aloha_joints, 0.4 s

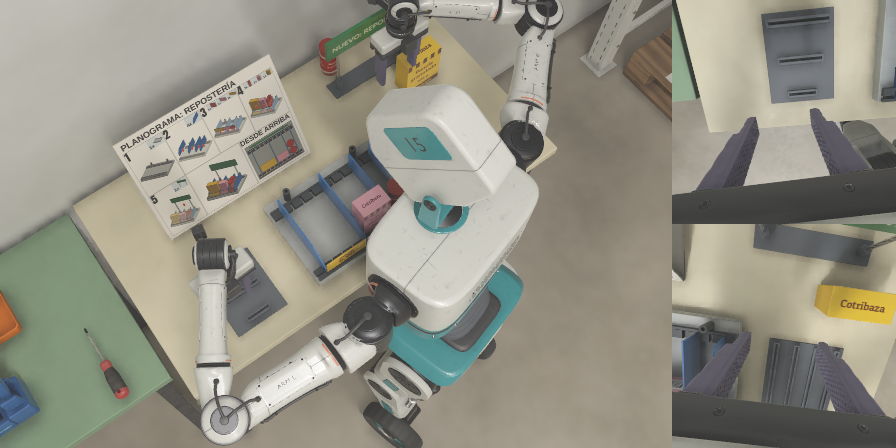R joints 101 67 -87 109 -82 101 -122, 418 -331 223, 1 0 -100, -26 -97 0, 80. L joints 87 77 -74 124 -83 101 -143, 350 331 193, 0 0 -100, -21 -98 0, 64. Torso joints 406. Base. Camera -198 576 1852, 27 -29 -92, -77 -63 -3
[1.524, 1.335, -1.297, 2.173, -1.449, 1.766, -2.503, 0.50, 1.770, 1.164, -1.515, 1.902, -1.424, 1.762, -2.127, 0.63, 0.406, 0.000, 0.000, 0.000]

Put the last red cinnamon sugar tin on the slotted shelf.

[1.524, 1.335, -1.296, 2.171, -1.448, 1.766, -2.504, 0.50, 1.827, 0.902, -1.550, 1.443, -1.467, 1.781, -2.328, 0.63, 0.405, 0.000, 0.000, 0.000]
